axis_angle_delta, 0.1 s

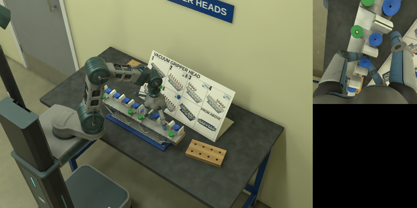R 379 -336 145, 0 0 -100, 91 -41 0, 22, tips 0 -20 156, 98 0 156, 0 20 156, -97 0 156. Base. Camera -648 -1170 1579, 55 44 -71, 60 -80 -3

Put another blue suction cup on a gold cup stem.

position: -0.1 0.1 -0.5; rotation: 0.53 0.85 -0.02 0.1; gripper: 0.7; thumb: 0.0 1.9 -1.0; index: 0.0 0.0 0.0; middle: 0.0 -3.3 -2.2
base: 0.0 0.0 0.0
